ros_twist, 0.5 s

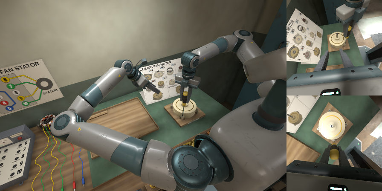R 449 -72 201, -1 0 -100, -88 -47 1, 29. L 549 76 276, 0 -65 -76, -100 1 0, 46. Base. Camera -31 391 775, 72 -29 -63, -43 -90 -8

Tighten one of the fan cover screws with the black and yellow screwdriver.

right_twist: {linear: {x: 0.000, y: 0.001, z: 0.000}, angular: {x: 0.01, y: 0.00, z: 2.07}}
right_gripper: {position: 0.000}
left_twist: {linear: {x: 0.000, y: 0.000, z: 0.000}, angular: {x: 0.00, y: 0.00, z: 0.00}}
left_gripper: {position: 0.046}
cmd_vel: {linear: {x: 0.000, y: 0.000}, angular: {z: 0.000}}
